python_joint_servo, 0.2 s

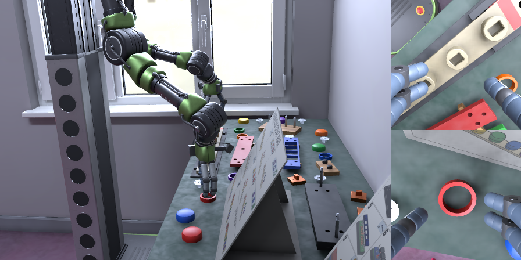R joints 28 7 56 26 -95 37, 387 -331 44, 0 0 -100, 34 -94 0, 60, tips 0 -39 146, 12 38 146, -12 38 146. L joints -13 -20 97 -39 -60 -106, 357 217 118, 0 0 -100, 71 71 0, 59, tips 0 39 146, 12 -37 146, -12 -37 146. Torso joints 820. Base. Camera 535 -1420 557, -15 94 -29, 99 14 -5
right.servo_j([0.490, 0.125, 0.982, 0.446, -1.653, 0.643])
right.gripper.move(0.060)
right.move_thumb(0.000, -0.039, 0.146)
right.move_index(0.012, 0.038, 0.146)
right.move_middle(-0.012, 0.038, 0.146)
left.servo_j([-0.233, -0.349, 1.690, -0.686, -1.040, -1.857])
left.gripper.move(0.059)
left.move_thumb(0.000, 0.039, 0.146)
left.move_index(0.012, -0.037, 0.146)
left.move_middle(-0.012, -0.037, 0.146)
torso.move(0.820)
base.move(0.000, 0.000, 0.000)

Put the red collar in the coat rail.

right.servo_j([0.483, 0.158, 0.902, 0.448, -1.608, 0.628])
right.move_thumb(0.000, -0.039, 0.145)
left.gripper.move(0.060)
left.move_thumb(0.000, 0.040, 0.146)
left.move_index(0.012, -0.038, 0.146)
left.move_middle(-0.012, -0.038, 0.146)
